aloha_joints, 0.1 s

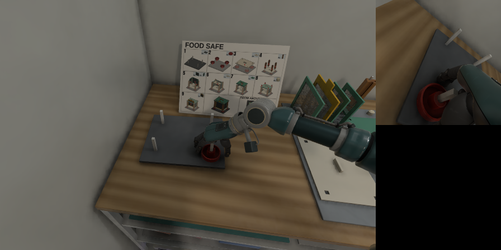R joints 67 63 -79 109 96 -51 -33, 485 -143 36, 2 1 -100, 33 94 2, 87, tips 15 -3 124, 24 100 126, 6 97 126, -10 40 66, -21 39 59. Torso joints 681. Base. Head -7 46. Camera 133 -14 553, 69 -8 -72, -12 -99 0
[1.165, 1.095, -1.371, 1.895, 1.671, -0.885, -0.577, 0.90, 0.015, -0.003, 0.124, 0.024, 0.100, 0.126, 0.006, 0.097, 0.126, -0.010, 0.040, 0.066, -0.021, 0.039, 0.059, 0.681, 0.000, 0.000, 0.000, -0.123, 0.806]

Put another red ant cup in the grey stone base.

[1.186, 1.105, -1.354, 1.912, 1.684, -0.914, -0.562, 0.89, 0.015, -0.003, 0.124, 0.024, 0.096, 0.126, 0.006, 0.096, 0.126, -0.010, 0.040, 0.065, -0.021, 0.039, 0.059, 0.681, 0.000, 0.000, 0.000, -0.125, 0.806]
